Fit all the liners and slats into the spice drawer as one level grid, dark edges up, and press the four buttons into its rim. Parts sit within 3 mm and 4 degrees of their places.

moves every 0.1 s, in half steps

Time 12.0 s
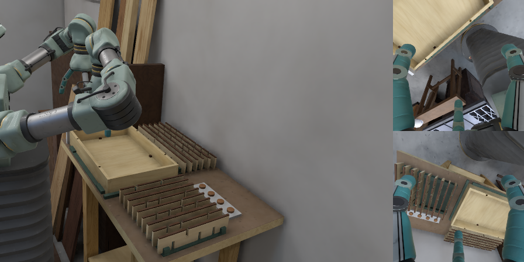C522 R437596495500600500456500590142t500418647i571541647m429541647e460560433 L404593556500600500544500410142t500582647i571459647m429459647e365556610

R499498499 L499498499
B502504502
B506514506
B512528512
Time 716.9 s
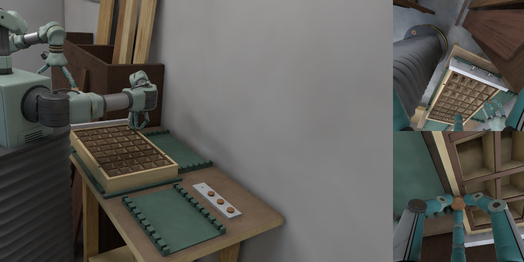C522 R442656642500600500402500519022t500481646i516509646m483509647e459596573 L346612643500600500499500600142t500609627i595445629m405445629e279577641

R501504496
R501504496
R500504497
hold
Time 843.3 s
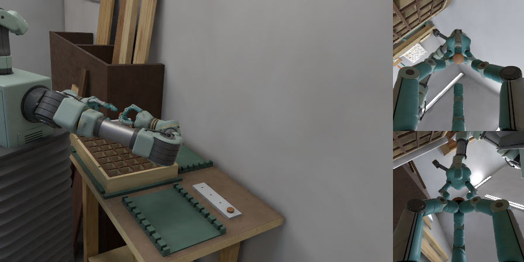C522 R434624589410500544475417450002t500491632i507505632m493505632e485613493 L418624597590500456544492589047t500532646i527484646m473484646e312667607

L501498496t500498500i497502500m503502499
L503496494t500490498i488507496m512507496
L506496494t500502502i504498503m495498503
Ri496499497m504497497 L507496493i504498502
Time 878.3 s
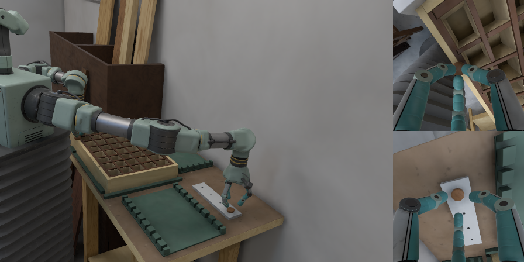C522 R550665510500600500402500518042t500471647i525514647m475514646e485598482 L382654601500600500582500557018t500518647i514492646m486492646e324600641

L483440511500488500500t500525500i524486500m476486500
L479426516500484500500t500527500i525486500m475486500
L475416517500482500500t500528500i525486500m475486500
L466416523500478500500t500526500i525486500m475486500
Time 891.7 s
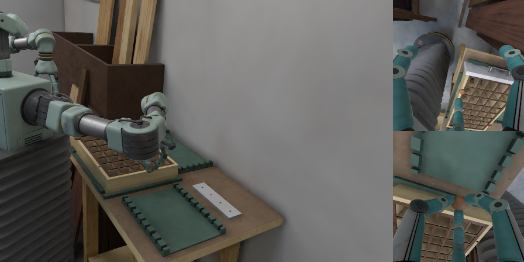C522 R474647525500600500409500459022t500482647i518510646m483510646e473590455 L337619633500600501519499598140t500578647i568461647m433462646e270580639

R499496507500498500500 B500500496
R497496508 B500500495
R497496511500496500500 B500500494
R496498516 B500500492
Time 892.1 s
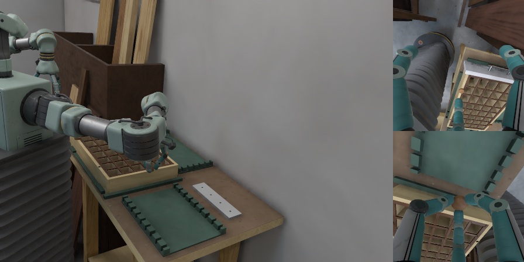C522 R474647525499600500409500459022t500482647i518510646m483510646e473591455 L339619634500600501520499598140t500578647i568461647m433462646e272580640

R496498518500496500500 B500500490
R496498521500494500500 B500500489
R496498524 B500500488
R496498527500494497500 B500500487
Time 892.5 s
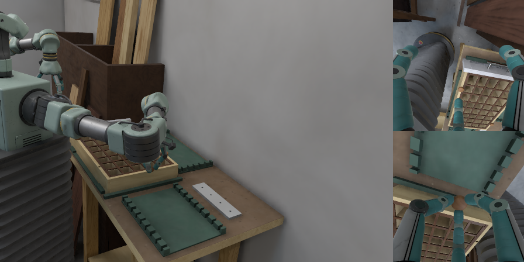C522 R474647525499600500409499459022t500482647i518510646m483510646e473592455 L343619634500600501523499597140t500578647i568461647m433462646e275580642

R496496530500494497500 B500500486
R496496533501492499500 B500500484
R496496535500492500500 B500500483
R496498538500490500500 B500500482
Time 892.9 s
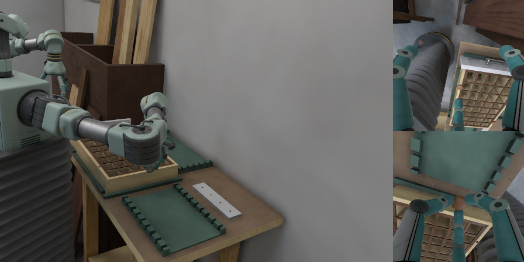C522 R474647525500600500409500459022t500482647i518510646m483510646e474594455 L348619634500600501527499596140t500578647i568461647m433462646e281580645

R496498541500490500500 B500500481
R494498542500490500500 B500500480
R494498545500490500500 B500500479
R494496548500490500500 B500500478
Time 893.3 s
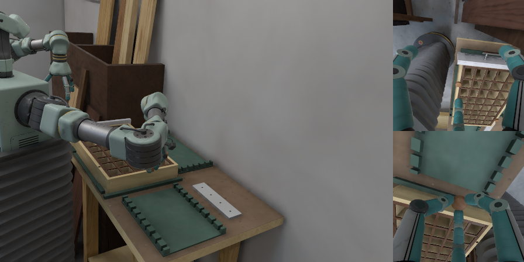C522 R474647525500600500409500459022t500482647i518510646m483510646e475596455 L354619633500600501533499594140t500578647i568461647m433462646e287580648

R493496550500488500500i488491494m512493494 B500500477
R493496550501488499500 B500500476
R494498551501488499500 B500500475
R493498552500488500500 B500500475
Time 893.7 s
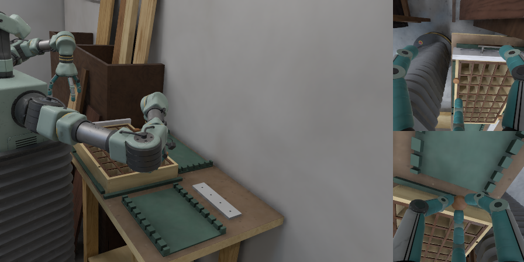C522 R474647525500600500409500459022t500482647i518510646m484510646e475599455 L361619632500600501538499592140t500578647i568461647m433462646e296580651

R494498554500488500500 B500500475
R493498555500488500500 B500500474
R493498555500488500500 B500500473
R493496558501488499500 B500500473
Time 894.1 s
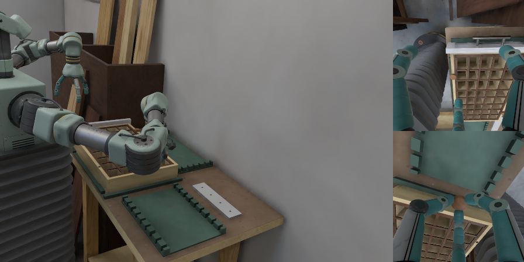C522 R474647525500600500409500459022t500482647i518510646m484510646e475601456 L370619631500600501546499589140t500578647i568461647m433462646e306580654

R493496558500488500500 B500500473
R493496558501488499500 B500500473
R493498558500486500500 B500500473
R493498558500486500500 B500500473
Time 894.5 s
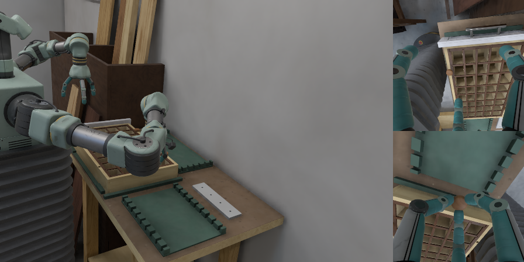C522 R474647525500600500409500459022t500482647i518510646m484510646e474602456 L378619628500600501552499585140t500578647i568461647m433462646e316580657

R493498558500486500500 B500500473
R493496558501488499500 B500500474
R493498558501488499500 B500500474
R493498555500488500500 B500500474
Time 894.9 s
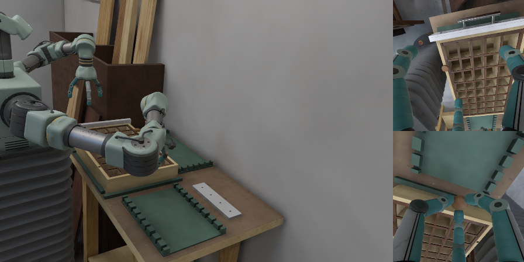C522 R474647526500600500409500459022t500482647i518510646m484510646e472603457 L385619626500600501558499582140t500578647i568461647m433462646e326580658

R493498555500488500500 B500500474
R494496554500488500500 B500500475
R493496552501488499500 B500500476
R494496551501488499500 B500500476
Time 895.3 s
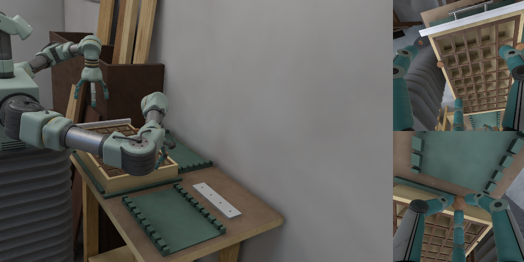C522 R474647526500600500409500459022t500482647i518510646m484510646e471603457 L393619622500600501564499577140t500578647i568461647m433462646e336580659

R493498550501488499500 B500500477
R494498548500488500500 B500500478
R494498545500490500500 B500500479
R496496544500490500500 B500500479
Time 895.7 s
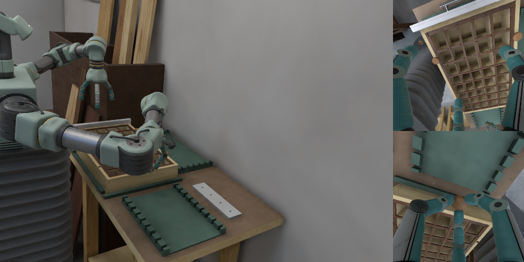C522 R474647526500600500409500458022t500482647i518510646m484510646e469602457 L399619619500600501568499573140t500578647i568461647m433462646e345580660

R494496542500492500500t501512495m511492494 B500500480
R494498540500492500500 B500500482
R494498537500492500500 B500500483
R494498534501492499500 B500500484
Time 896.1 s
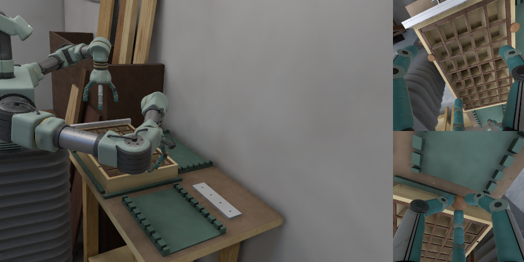C522 R474647526500600500409500458022t500482647i518510646m483510646e467602458 L404619616500600501572499569140t500578647i568461647m433462646e352580659

R494496531501492499500 B500500485
R496498530500494500500 B500500486
R497498525500494500500 B500500488
R496498524500494500500 B500500489
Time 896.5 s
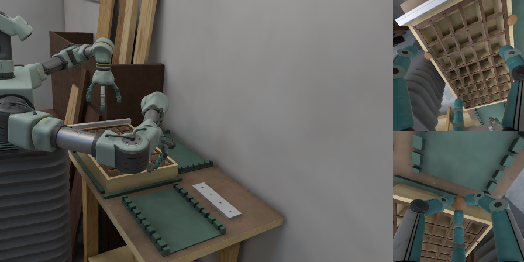C522 R474647527500600500409500458022t500482647i518510646m483510646e466602458 L408619614500600501575499566140t500578647i568461647m433462646e357580659

R497496520 B500500491
R496496518500496500500 B500500492
R497498514 B500500493
R496498510500496500500 B500500494
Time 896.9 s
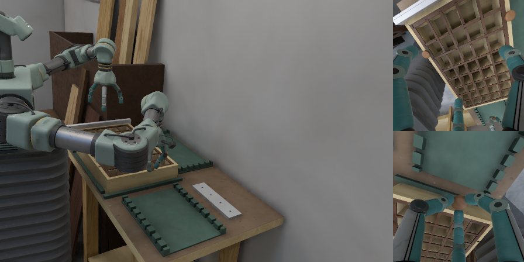C522 R474647527500600500409500458022t500482647i518510646m483510646e465601458 L410619612500600501576499565140t500578647i568461647m433462646e361580658

R497498506
B500500498
hold
R497498500
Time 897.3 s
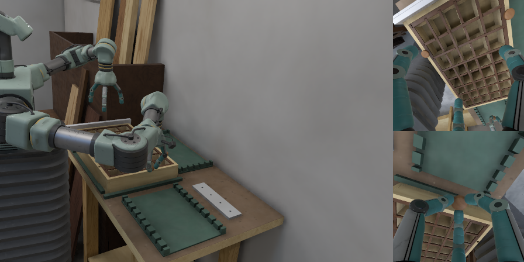C522 R474647527500600500409500458022t500482647i518510646m483510646e465601458 L410619612500600501577499564140t500578647i568461647m433462646e362580658

hold
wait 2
R492498497
R484496496500498500500
R473496493
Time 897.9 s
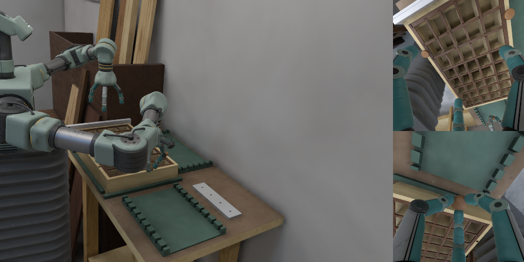C522 R473647527500600500409500458022t500482647i518510646m483510646e465602458 L410620612500600501577499564140t500578647i568461647m433462646e362580658

R465498493500496500500
R456500493500496500500
R452500492500494500500
R449498492500494500500
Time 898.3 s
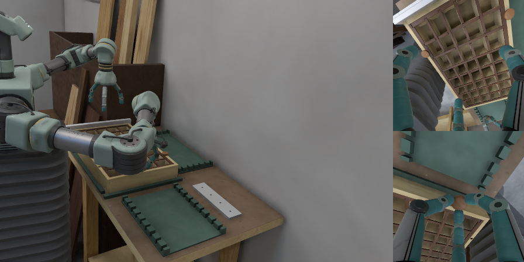C522 R466647526500600500411500455022t500482647i518510646m483510646e464602457 L410619612500600501577499564140t500578647i568461647m433462646e362580658

R449496489500494500500
R448498490500494500500
R446498489500494500500
R446498492501494501500
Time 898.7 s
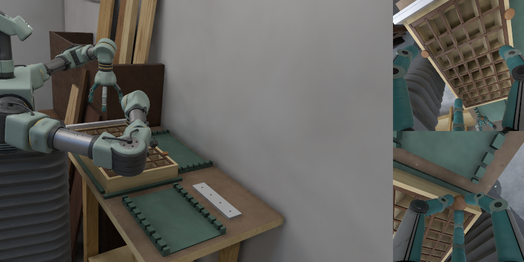C522 R457647524501600500412500452022t500482647i518510646m483510646e464603456 L410619612500600501577499564140t500578647i568461647m433462646e362580658

R446496492500494503500
R446498494500494503500
R443498494499494501500
R443500497500494500500
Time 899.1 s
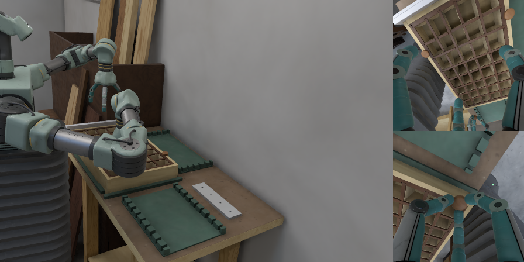C522 R449647524500600500414500449022t500482647i518510646m483510646e464604457 L410619612500600501577499564140t500578647i568461647m433462646e362580658

R445502499
R446502506500496500500
R449502511500496500500
R452500520500496500500
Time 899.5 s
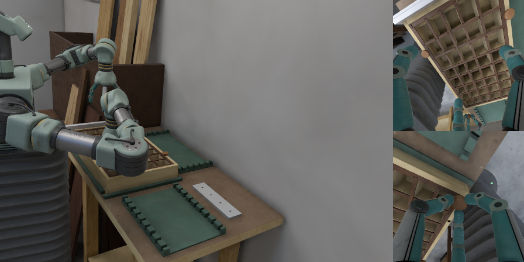C522 R439648525500600500415500447022t500482647i518510646m483510646e465606462 L410619612500600501577499564140t500578647i568461647m433462646e362580658

R455500528500496500500
R459500533500496500500
R460502534
R462502533500498500500
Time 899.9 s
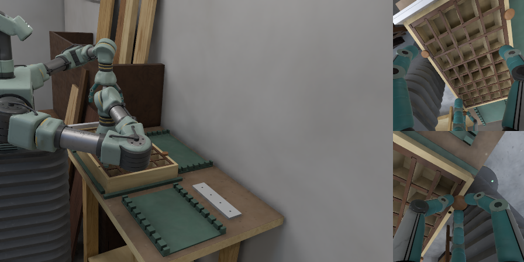C522 R433648530500600500416500445022t500482647i518510646m483510646e466607471 L410620612500600501577499564140t500578647i568461647m433462646e362580658

R462502533501498501500
R463502534
R466502537501498501500
R469504537500498500500e494494551
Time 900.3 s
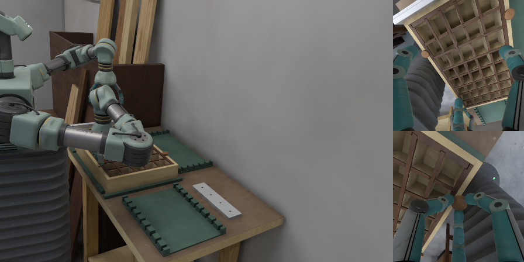C522 R427649537500600500417500444022t500482647i518510646m483510646e465609481 L410620612500600501577499564140t500578647i568461647m433462646e362580658

R475504534
R480504525
R484506516
R490504507
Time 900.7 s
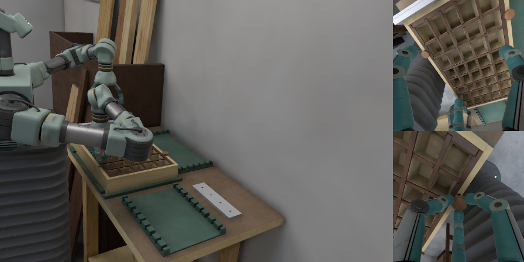C522 R424650541500600500417500444022t500482647i518510646m483510646e465608487 L410620612500600501577499564140t500578647i568461647m433462646e362580659

hold
hold
R499498499
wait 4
R500498494
R501498493
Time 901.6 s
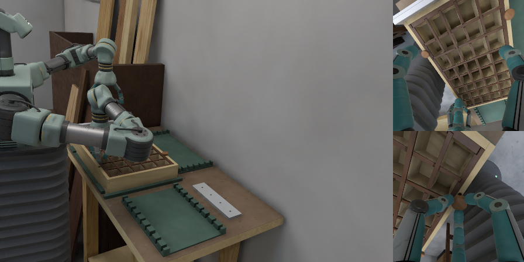C522 R423650542500600500417500444022t500482647i518510646m483510646e464608488 L410620612500600501577499564140t500578647i568461647m433462646e362580659

hold
hold
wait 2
R499500499
R497500500
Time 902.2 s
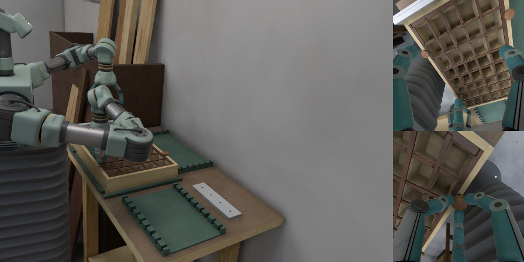C522 R424651541500600500417500444022t500482647i518510646m483510646e465608488 L410620612500600501577499564140t500578647i568461647m433462646e362580659

R496502499
R496502499
R496506496
R497506497
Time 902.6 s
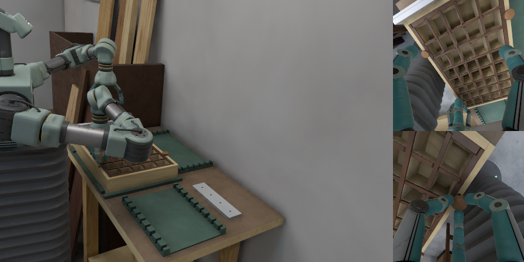C522 R423651541500600500417500444022t500482647i518510646m483510646e464609488 L410620612500600501577499564140t500578647i568461647m433462646e362580659

R497508497
R499506499
R497506497
R499506499
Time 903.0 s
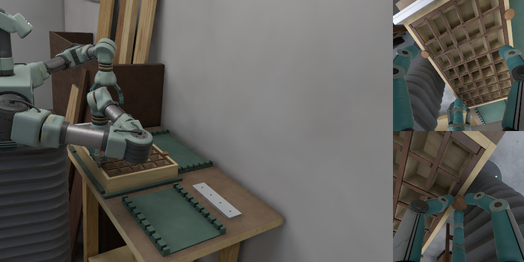C522 R423653541500600500417500444022t500482647i518510646m483510646e464610488 L410620612500600501577499564140t500578647i568461647m433462646e362580659

hold
R499504499
hold
hold
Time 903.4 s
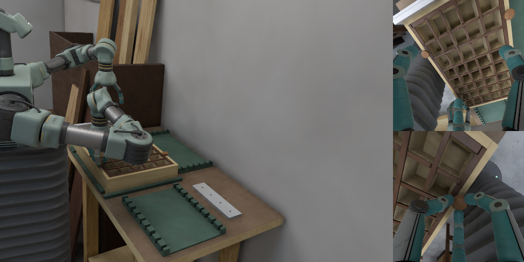C522 R423654542500600500417500444022t500482647i518510646m483510646e464611488 L410620612500600501577499564140t500578647i568461647m433462646e362580659

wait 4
R499500499
R499502499
R499504499
hold
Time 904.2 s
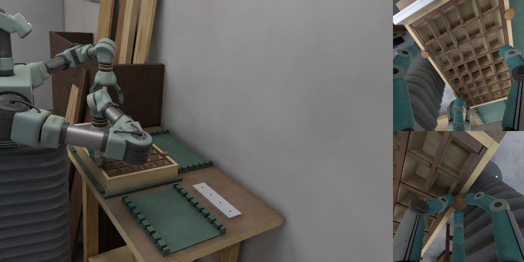C522 R423655542500600500417500444022t500482647i518510646m483510646e464611488 L410620612500600501577499564140t500578647i568461647m433462646e362580659

R499504496t501512494m510493494
R499504496
R499504496
R497504497
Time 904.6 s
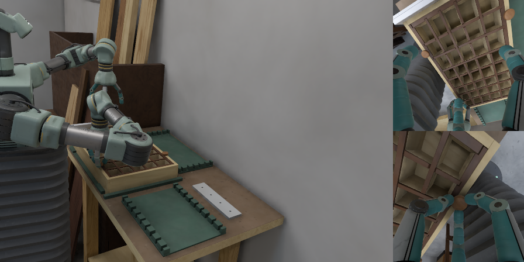C522 R423656541500600500417500444022t500483646i518510646m483510645e464612487 L410620612500600501577499564140t500578647i568461647m433462646e362580659

hold
R499504499
hold
R500504497
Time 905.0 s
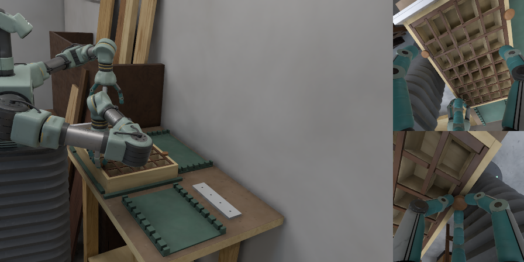C522 R423657542500600500417500444022t500483646i518510646m483510645e464612487 L410620612500600501577499564140t500578647i568461647m433462646e362580659

hold
R497502497
hold
R499500499
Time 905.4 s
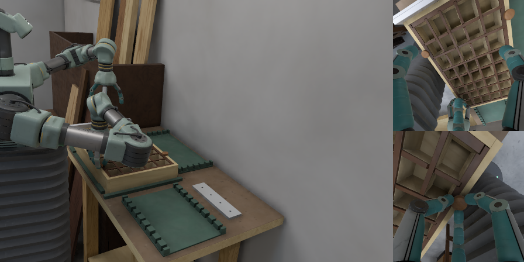C522 R423657542500600500417500444022t500483646i518510646m483510645e464613487 L410620612500600501577499564140t500578647i568461647m433462646e362580659

hold
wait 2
Rt501516492i482488490m516490492
R497498497t501518491i480487489m518488490
R497500497t501518490i480486488
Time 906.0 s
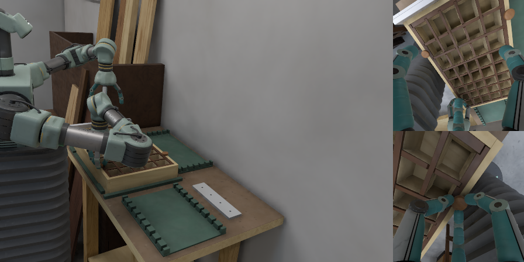C522 R423657542500600500417500444022t500483646i518510646m484510645e464613487 L410620612500600501577499564140t500578647i568461647m433462646e362580659

R497502497t501518490
Rt501518490
R499502499t501518491
R499502499t501518491
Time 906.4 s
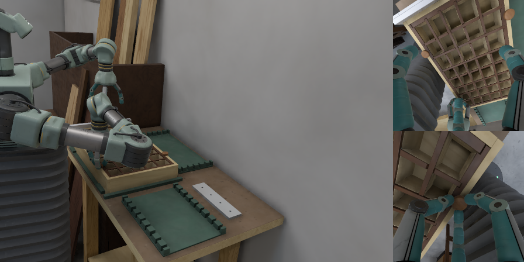C522 R423658542500600500417500444022t500483646i517510646m484510645e464613487 L410620612500600501577499564140t500578647i568461647m433462646e362580659

R499504499t501518491
Rt501518491
R499506499t501518491
R499508499t501518491i481487489
R500510500
hold
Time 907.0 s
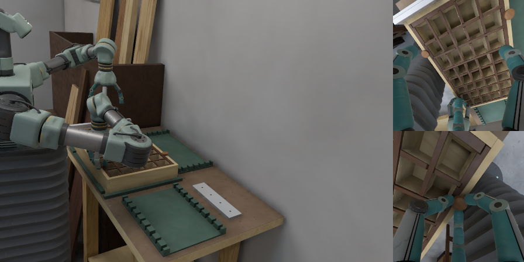C522 R423658542500600500417500444022t500483646i517510646m484510645e464613487 L410619612500600501577499564140t500578647i568461647m433462646e362580659

R499512499
hold
R497514497
Ri480488489m519489489
hold
R499498499
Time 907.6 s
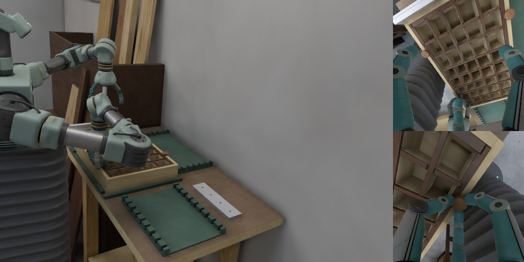C522 R423658542500600500417500444021t500483646i517510645m484510645e464613487 L410620612500600501577499564140t500578647i568461647m433462646e362580659

hold
hold
hold
hold
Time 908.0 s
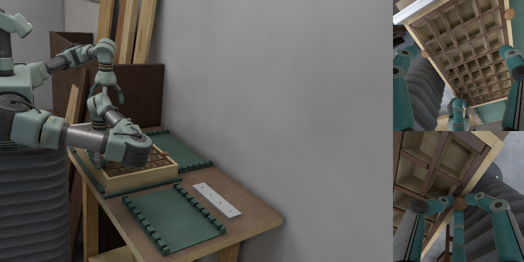C522 R423658542500600500417500444022t500483646i518511646m484510645e464613487 L410620612500600501577499564140t500578647i568461647m433462646e362580659

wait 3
R500498497
R500496497
hold
R497494497
hold
R497492497
Rt500517492i479487488
hold
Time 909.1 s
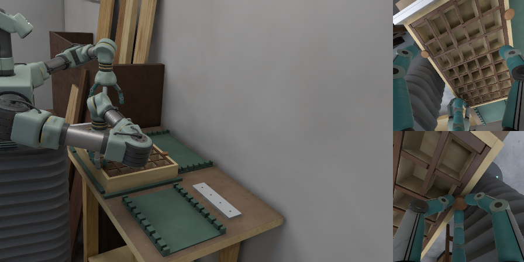C522 R423658542500600500417500444022t500483647i517511646m484510646e464613487 L410620612500600501577499564140t500578647i568461647m433462646e362580659

hold
hold
hold
hold
R497498497
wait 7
Rt500512494i485491492m514491492
Rt500504498i495497498m504497498
Rt500499500i501500500m499500500
R499498499t500498500i502501500m498501500
Rt500497500i503502500m497502500
Rt500496500i503502500m496503500
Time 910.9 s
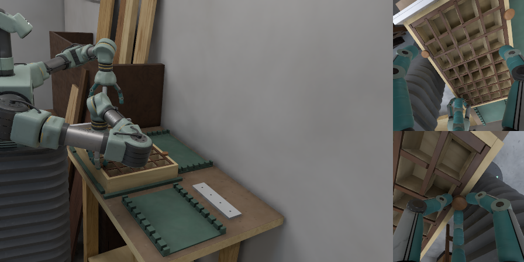C522 R423658542500600500417500444027t500480647i520511646m481511646e464613487 L410620612500600501577499564140t500578647i568461647m433462646e362580659

Rt500490499i508505500m493505500
Rt500492500i506503501m494503501
Ri503502500m496502501
Rt500498500
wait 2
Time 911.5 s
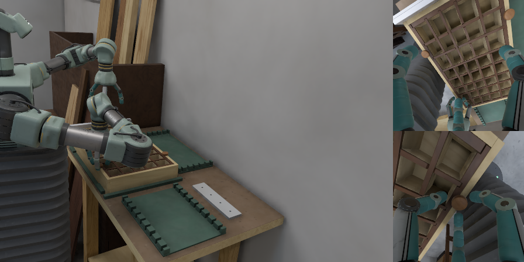C522 R423658542500600500417500444043t500470646i525515646m475515647e464613487 L410620612500600501577499564140t500578647i568461647m433462646e362580659

hold
R500492497
R499484496
R500476497
R499472499
